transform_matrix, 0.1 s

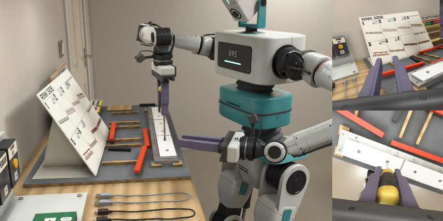R 413 -37 152, 0 0 -100, -16 -99 0, 29. L 465 213 130, 69 -72 0, -72 -69 0, 24. Base. Camera 972 1128 531, -42 -86 -28, -90 44 -1
right matrix: 0.987 -0.160 -0.002 0.413 -0.160 -0.987 0.000 -0.037 -0.002 0.001 -1.000 0.152; gripper: 0.029
left matrix: 0.002 -0.720 0.694 0.465 -0.002 -0.694 -0.720 0.213 1.000 0.000 -0.002 0.130; gripper: 0.024
base: 0.000 0.000 0.000

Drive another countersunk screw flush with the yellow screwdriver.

right matrix: 0.841 -0.541 -0.002 0.413 -0.541 -0.841 0.000 -0.039 -0.002 0.001 -1.000 0.149; gripper: 0.019
left matrix: 0.001 -0.720 0.694 0.465 -0.002 -0.694 -0.720 0.213 1.000 -0.001 -0.003 0.130
